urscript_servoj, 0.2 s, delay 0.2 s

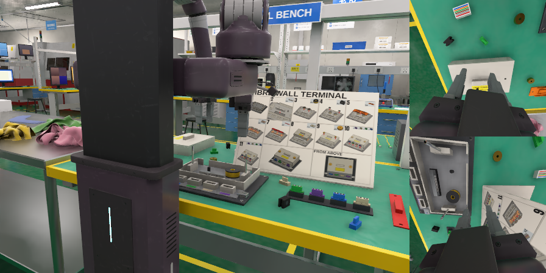R joints -17 -4 74 110 -45 0 -43, 239 -135 134, 0 0 -100, 97 26 0, 38. L joints -14 39 27 97 0 17 -93, 421 102 129, 0 0 -100, -96 29 0, 51. Torso joints 805. Base. Camera -615 -442 308, 87 45 -21, 47 -88 2
servoj([-0.2985, -0.0722, 1.2962, 1.9130, -0.7806, 0.0029, -0.7511]) # right
rq_move(152) # right
servoj([-0.2377, 0.6878, 0.4763, 1.6869, -0.0015, 0.2941, -1.6268]) # left
rq_move(116) # left
set_torso([0.805])
set_base([0.000, 0.000, 0.0000])

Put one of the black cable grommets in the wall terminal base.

servoj([-0.2992, -0.0746, 1.2980, 1.9131, -0.7800, 0.0032, -0.7507]) # right
servoj([-0.3119, 0.9303, 0.3913, 1.4106, 0.0000, 0.4093, -2.0157]) # left
rq_move(166) # left
set_base([0.000, 0.000, 0.0003])
